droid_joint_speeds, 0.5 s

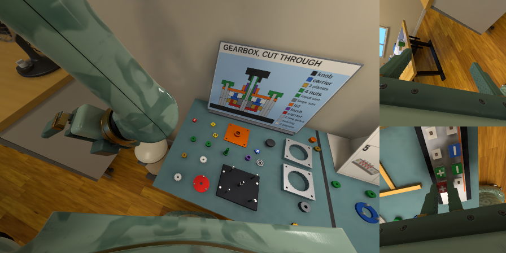R joints 99 132 -115 91 -110 74 46, 68 -683 822, 2 0 -100, -95 31 -2, 17. L joints 152 -1 -134 138 156 -105 139, 291 242 1047, 3 85 -53, 20 -52 -83, 110. Torso joints 289. Base. Camera 157 3 1312, 56 3 -83, 5 -100 0

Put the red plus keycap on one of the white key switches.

[0.03, -0.01, -0.07, 0.00, 0.00, -0.03, 0.04, 1.00, 0.00, 0.00, 0.00, 0.00, 0.00, 0.00, 0.00, 0.00, 0.000, 0.000, 0.000, 0.000]
